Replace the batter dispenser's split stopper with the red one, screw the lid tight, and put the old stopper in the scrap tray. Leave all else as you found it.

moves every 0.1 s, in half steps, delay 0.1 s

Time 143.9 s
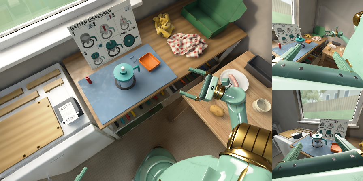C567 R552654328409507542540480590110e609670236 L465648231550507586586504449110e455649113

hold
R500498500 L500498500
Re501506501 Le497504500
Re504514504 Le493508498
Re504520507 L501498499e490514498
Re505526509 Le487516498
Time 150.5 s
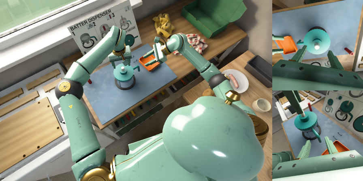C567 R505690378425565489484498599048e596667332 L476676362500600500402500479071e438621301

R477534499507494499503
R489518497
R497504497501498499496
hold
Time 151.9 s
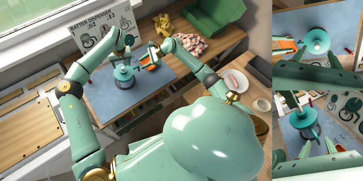C567 R502695378426566488481495598046e593668332 L476676362500600500402500479071e437621301

R497510500 L501508499
R493522498 L503520497
R485540495 L503534494
R478550493501498501500 L505542493
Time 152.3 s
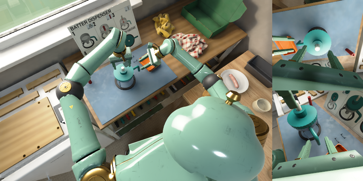C567 R501700377426566488480495598046e591670331 L476680362500600500402500479071e437623301

R473550495 L504544496
R475540493500500500500 L503540497
R480528494 L501528499
R489516497500500500460 L501514499500502500460
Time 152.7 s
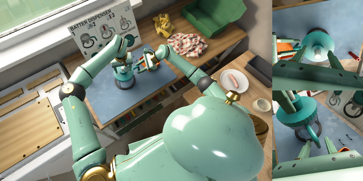C567 R496709376426566488480495598046e586672329 L477688361500600500402500479071e437628301

R494506497500500500460 L501506499500500500460
R499500499500500500468 L501502499500500500460
L503500500500500500460
L503498500500498500490
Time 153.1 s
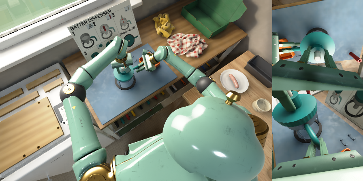C567 R495710376426566488480495598014e585672329 L477689361500600500402500479042e438628301

L501498499500482500490
L501500499500460500490
L500500500500434500500
L500498500500412500500
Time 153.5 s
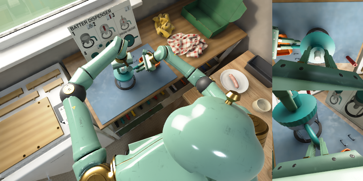C567 R495710376426566487479495598015e585672329 L477689361500600500412500453042e437629301

L500498500500396500500
L500498500500388500500e501524499
L500498500500388500500
L500498500500388500500
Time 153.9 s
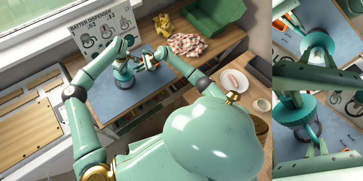C567 R495710376426566488480495598015e585672329 L477689362500600500464500407042e437632301

L500498497500388500500
L500498497500388500500
L500498497500388500500
L500498497500386500500e504524499
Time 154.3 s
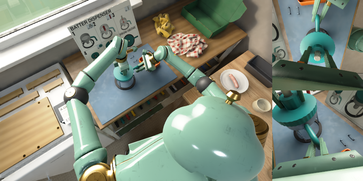C567 R495710376426566488479495598015e585672329 L477689362500600500555500416042e438636300

L500498497500388500500
L500498497500388500500e500506500
L500498497500388500500
L500496497500388500500e499496501
